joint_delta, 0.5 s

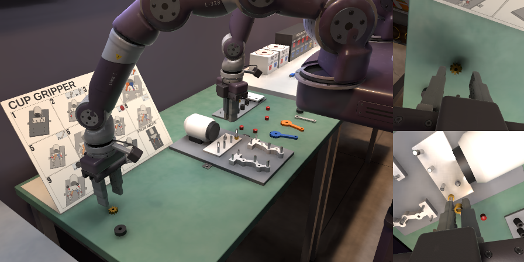R joints -32 43 33 86 -2 17 -38, 393 19 98, 1 0 -100, 95 -31 2, 13. L joints 35 68 18 63 0 32 -29, 452 466 49, 0 0 -100, 10 -99 0, 39. Torso joints 927. Base. Camera -127 858 571, 54 -69 -47, -79 -61 -2

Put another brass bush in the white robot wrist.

R454554506464525479543487 L500499501501500499500500 B500500500
